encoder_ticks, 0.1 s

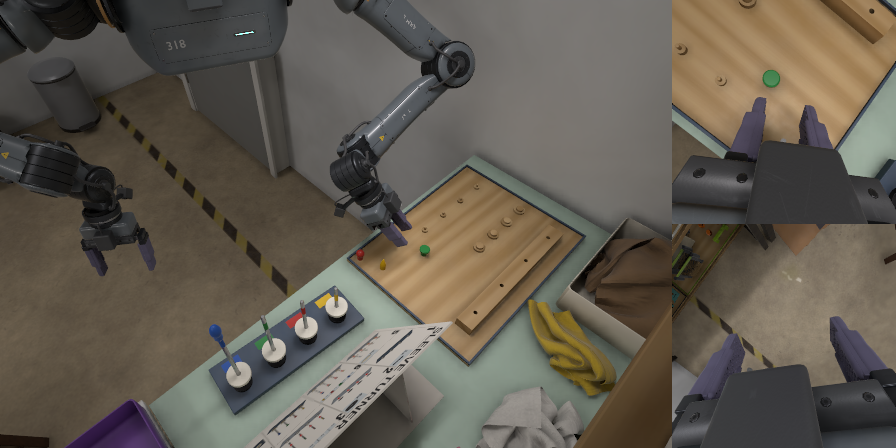R joints 56 72 -93 134 -62 -45 151, 303 -301 868, 25 -4 -97, -18 -98 0, 94. L joints 31 51 -87 116 53 -99 79, 392 312 844, 36 50 -79, 81 -58 0, 38. Torso joints 470. Base. Camera 941 -3 1632, -61 17 -77, 30 95 -2
2683,2865,993,3569,1346,1539,3771,94,2406,2628,1054,3363,2654,925,2947,38,470,0,0,2048

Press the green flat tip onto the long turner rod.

2683,2865,993,3568,1346,1539,3771,94,2364,2643,1088,3355,2683,948,2919,38,470,0,0,2048
